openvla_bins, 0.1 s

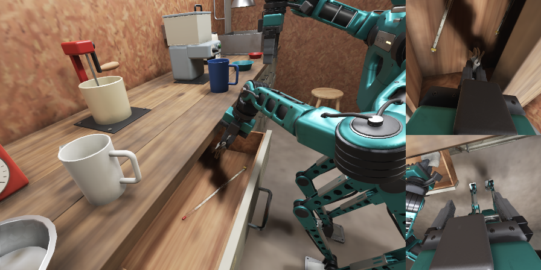R 230 -266 636, 8 85 52, 43 -50 75, 94. L 79 27 652, -32 69 65, -85 -51 14, 11. Camera 462, -8 -85 -52

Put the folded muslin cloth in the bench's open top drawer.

128 128 128 128 128 128 255 133 137 131 125 131 123 19
